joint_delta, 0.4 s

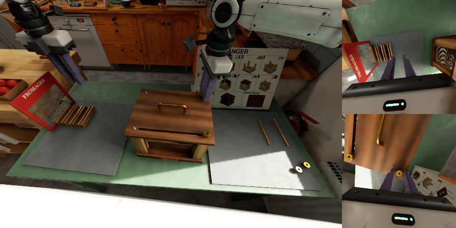R joints 103 21 -98 82 102 -88 139, 506 -84 209, 0 0 -100, 98 19 0, 35. L joints 118 57 -116 80 -75 90 19, 506 411 239, 0 0 -100, -1 -100 0, 27. Torso joints 408. Base. Head 6 53. Camera 144 7 549, 60 6 -80, 10 -99 0

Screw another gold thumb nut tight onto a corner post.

R487501519500486488001500 E500500
